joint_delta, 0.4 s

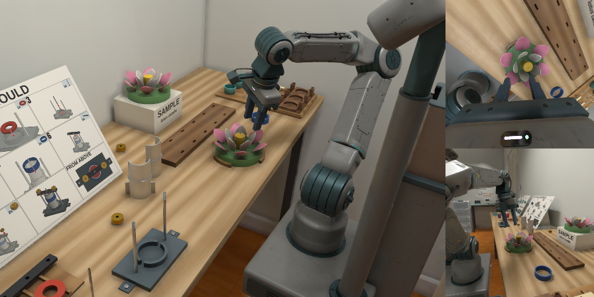R joints 94 50 145 128 -39 96 0, 295 -10 131, 19 -11 -97, 83 -52 22, 40. Torso joints 260. Camera -120 901 649, 41 -75 -52, -86 -51 6

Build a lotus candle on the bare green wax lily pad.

R549477401349529560308558
